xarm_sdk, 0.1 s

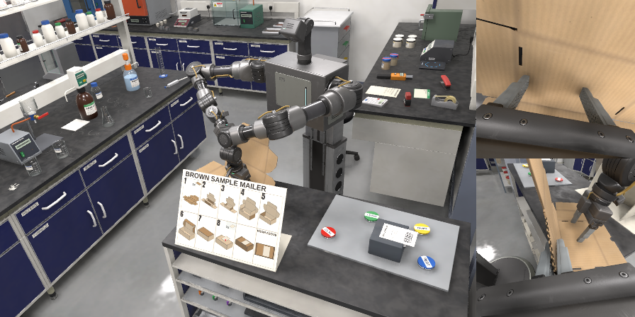R 372 -160 1023, 14 88 -45, 95 0 30, 6. L 483 -6 907, -24 0 -97, 1 -100 0, 88. Base. Camera 1415 1117 1995, -53 -65 -54, -73 68 -9
right.set_servo_cartesian([372.5, -159.5, 1023.0, 146.4, -57.4, 119.3])
right.set_gripper_position(50)
left.set_servo_cartesian([482.5, -6.1, 907.2, -180.0, 13.7, 0.4])
left.set_gripper_position(679)
base.move(0.0, 0.0, 0.0)

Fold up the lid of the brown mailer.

right.set_servo_cartesian([388.9, -159.2, 1027.6, 157.8, -60.1, 109.5])
right.set_gripper_position(63)
left.set_servo_cartesian([481.7, -6.3, 904.0, -180.0, 13.9, 0.1])
